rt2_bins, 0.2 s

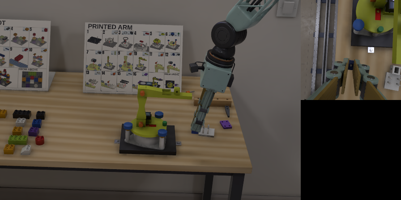R 657 -287 935, 21 -2 -98, -9 -100 0, 11. Base. Camera 836 1162 1813, -1 -88 -48, -100 -1 4

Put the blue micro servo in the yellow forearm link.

0 128 128 159 128 128 128 255 128 128 128
